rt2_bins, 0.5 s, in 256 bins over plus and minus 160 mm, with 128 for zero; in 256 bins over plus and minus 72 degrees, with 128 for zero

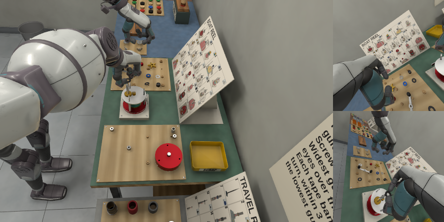R 590 -12 163, 2 0 -100, 67 74 1, 6, tips 24 38 134, 27 75 135, 9 55 81. L 626 224 168, 0 0 -100, -100 1 0, 12, tips 24 -36 133, 26 -81 136, 8 -55 93. Base. Camera 643 -603 728, 11 62 -78, 99 -7 8

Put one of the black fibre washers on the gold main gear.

0 126 131 125 129 129 130 248 128 126 128 128 129 128 128 128 130 128 128 128 128 128 128 229 128 128 128 128 128 128 128 128 128 128 128 128
